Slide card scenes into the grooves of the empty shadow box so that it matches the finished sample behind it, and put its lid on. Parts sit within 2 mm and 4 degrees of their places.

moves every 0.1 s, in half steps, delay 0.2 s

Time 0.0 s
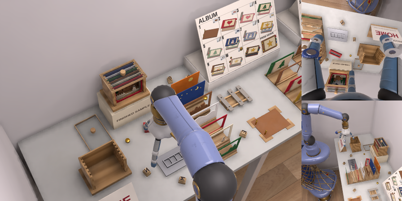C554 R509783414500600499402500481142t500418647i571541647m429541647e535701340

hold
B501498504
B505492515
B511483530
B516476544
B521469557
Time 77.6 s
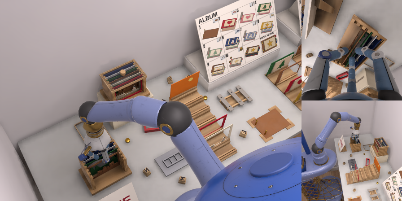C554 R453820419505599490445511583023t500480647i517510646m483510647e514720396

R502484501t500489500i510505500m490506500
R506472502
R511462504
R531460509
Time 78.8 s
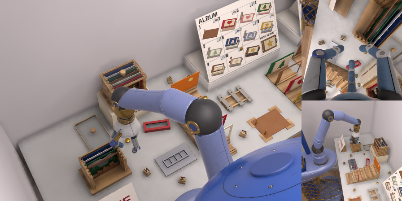C554 R484809428503600492445509583046t500469647i527515647m473516647e535707389

R601498525
R597498526503502499500
R594500527503502499500
R596500528
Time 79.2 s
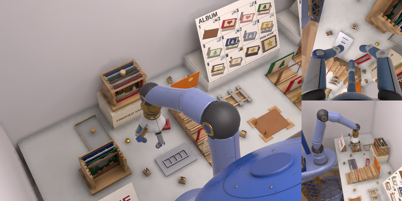C554 R505809434502600493446507584046t500469647i527515647m473516647e544704384

R598500528
R596500528503502499500
R594500527
R595502525502500501500
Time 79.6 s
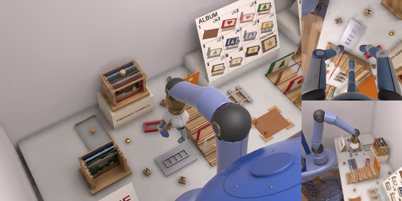C554 R526809440502600494446506584046t500469647i527515647m473516647e550702381

R598502528502500501500
R596498528
R596496523503502499500
R592504522
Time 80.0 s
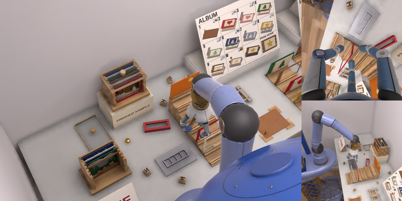C554 R547809445501600495446504584046t500469647i527515647m473516647e554702382

R586516522
R555540518
R525560509
R505560504
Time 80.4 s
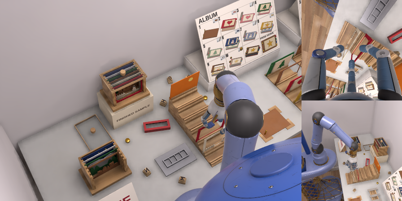C554 R564813450500600496447503585046t500469647i527515647m473516647e557704387

R500548500
R500534500
R500522500
hold
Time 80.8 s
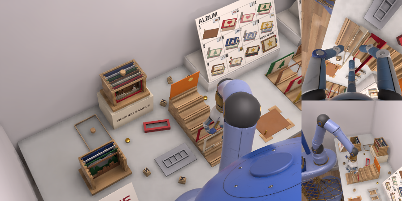C554 R564824450501600496447504585046t500469647i527515647m473516647e557706394

R500502500
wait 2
Rt500506500i496498500m505497500
hold
Rt500506500i496498500m505497500
